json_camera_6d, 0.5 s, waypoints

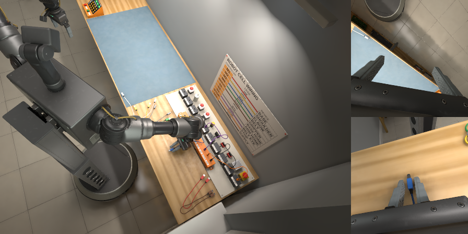R -17 211 1392, -72 55 42, -43 -83 35, 23. L -647 -501 1198, -11 44 89, -80 -57 18, 110. Base. Camera 1360, 11 -44 -89
{"right": {"position": [-0.017, 0.211, 1.392], "rotation": [-0.540, -0.077, -0.838, -0.430, -0.831, 0.353], "gripper": 0.023}, "left": {"position": [-0.647, -0.501, 1.198], "rotation": [-0.584, 0.695, -0.419, -0.804, -0.568, 0.179], "gripper": 0.110}, "base": [0.000, 0.000, 0.000]}

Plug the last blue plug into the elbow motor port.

{"right": {"position": [-0.020, 0.214, 1.397], "rotation": [-0.541, -0.076, -0.837, -0.430, -0.831, 0.353], "gripper": 0.000}, "left": {"position": [-0.647, -0.502, 1.197], "rotation": [-0.584, 0.695, -0.419, -0.804, -0.567, 0.179], "gripper": 0.110}, "base": [0.000, 0.000, 0.000]}
